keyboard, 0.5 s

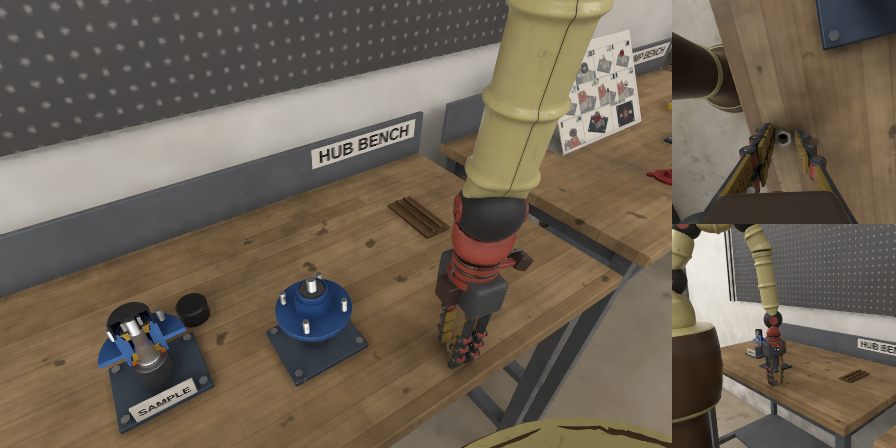R 182 571 398, 0 100 0, -36 0 93, 35. Base. Camera 595, -1 62 79, 100 2 0

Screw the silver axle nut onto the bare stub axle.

> x23
